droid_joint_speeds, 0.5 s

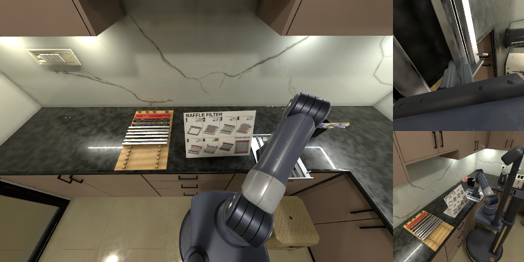R joints 35 65 105 -120 50 79, 344 -383 40, 1 -82 -57, 1 -57 82, 11. Torso joints 575. Base. Head 0 52. Camera 17 152 787, 62 0 -78, 0 -100 0

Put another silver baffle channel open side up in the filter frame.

[0.00, 0.06, -0.03, -0.02, 0.02, 0.04, 1.00, 0.000, 0.000, 0.000, 0.000, 0.00, 0.00]
